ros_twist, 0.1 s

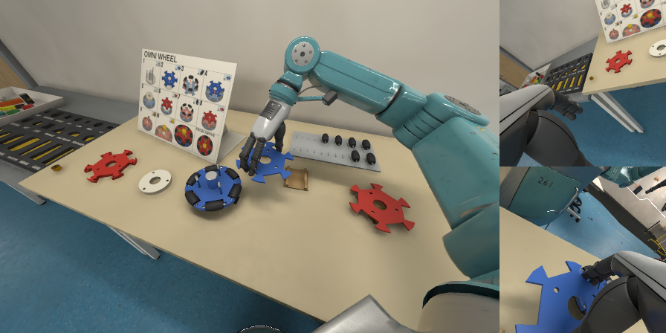R 477 -187 104, -1 2 -100, -37 93 2, 96, tips 15 -9 124, 24 103 125, 6 102 125. L 331 437 268, 0 0 -100, -100 0 0, 96, tips 15 12 123, 21 -106 124, 4 -106 125. Base. Head -23 44. Camera 202 -31 383, 66 -27 -70, -38 -92 0

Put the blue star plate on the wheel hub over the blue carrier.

right_twist: {linear: {x: 0.036, y: 0.229, z: 0.014}, angular: {x: -0.03, y: 0.01, z: -0.10}}
right_gripper: {position: 0.082}
right_thumb: {thumb_x: 0.000, thumb_y: 0.000, thumb_z: 0.000}
right_index: {index_x: 0.000, index_y: 0.000, index_z: 0.000}
right_middle: {middle_x: 0.000, middle_y: 0.000, middle_z: 0.000}
left_twist: {linear: {x: 0.000, y: 0.000, z: 0.000}, angular: {x: 0.00, y: 0.00, z: 0.00}}
left_gripper: {position: 0.096}
left_thumb: {thumb_x: 0.000, thumb_y: 0.000, thumb_z: 0.000}
left_index: {index_x: 0.000, index_y: 0.000, index_z: 0.000}
left_middle: {middle_x: 0.000, middle_y: 0.000, middle_z: 0.000}
cmd_vel: {linear: {x: 0.000, y: 0.000}, angular: {z: 0.00}}
head: {pan: 0.00, tilt: 0.00}
